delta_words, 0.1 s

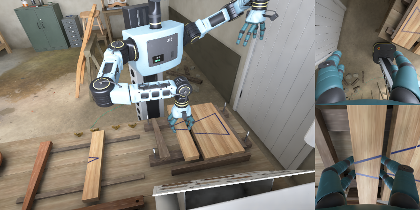R 75 595 578, 0 100 0, 98 0 18, 51, tips 19 -33 130, 19 34 131, -19 34 131, -19 -34 131. L 442 304 872, 0 100 0, -84 0 -55, 112, tips 19 66 131, 19 -66 131, -19 -66 131, -19 66 131. Base. Camera 676, -4 62 78, 100 6 0

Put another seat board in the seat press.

R down 22 near 4 tipaway 0 close 15t500529491i500456481m500456481r500543482 L right 0 tipaway 0 B500500500
